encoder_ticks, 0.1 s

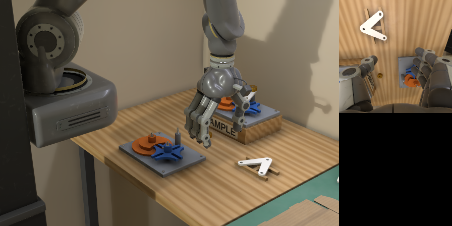R joints 35 35 30 127 -46 32 -157, 472 -60 104, 0 0 -100, -99 11 0, 97, tips 0 -61 176, 30 59 178, 0 59 178, -30 59 178. Torso joints 832. Base. Camera -360 -906 674, 57 72 -41, 78 -62 -1
2447,2443,2388,3493,1525,2409,266,97,0,-61,176,30,59,178,0,59,178,-30,59,178,832,0,0,2048

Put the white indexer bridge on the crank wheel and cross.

2470,2471,2391,3451,1514,2433,209,97,0,-61,176,30,59,178,0,59,178,-30,59,178,832,0,0,2048
